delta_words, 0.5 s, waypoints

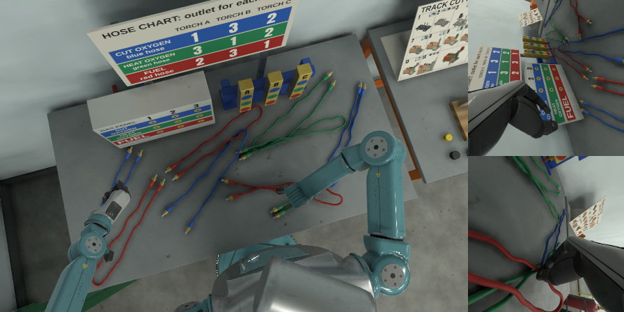R 324 1247 128, 43 86 -28, 49 4 87, 0, tips 16 41 125, 17 50 125, 6 45 63. L -349 1017 91, -44 77 47, -73 0 -69, 9, tips 15 -29 125, 15 -63 126, 6 -44 75. Base. Camera 1274, 0 98 19, 100 0 0

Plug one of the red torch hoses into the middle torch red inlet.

R right 0 tipaway 0t503534483i506469483m500500500 L right 0 open 1t500500500i500500500m500500499 B500500500
